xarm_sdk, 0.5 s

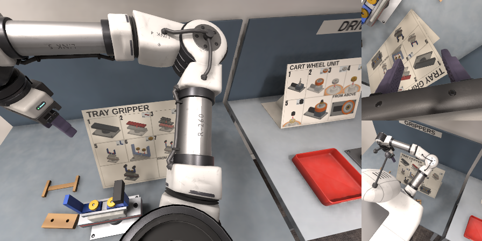R 528 275 319, 16 -7 -98, 44 90 0, 66. Base. Camera 249 -5 625, 67 -5 -74, -7 -100 0
arm.set_servo_cartesian([528.5, 275.2, 319.0, 179.8, 10.0, 153.7])
arm.set_gripper_position(510)
base.move(0.0, 0.0, 0.0)

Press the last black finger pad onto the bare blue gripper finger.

arm.set_servo_cartesian([573.6, 270.5, 319.0, 179.8, 10.0, 153.7])
base.move(-0.1, -0.1, 0.0)
